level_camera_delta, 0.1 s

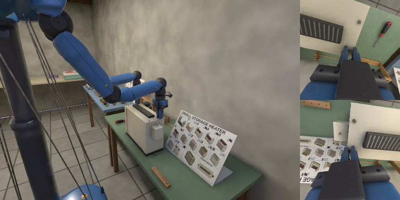R 66 440 953, 0 100 0, -74 0 67, 10. L -102 440 1232, 0 100 0, -59 0 81, 16. Base. Camera 708, 0 32 95, 100 0 0

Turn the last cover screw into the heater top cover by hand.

R500500500500500500508 L500500500500500500506 B500500500
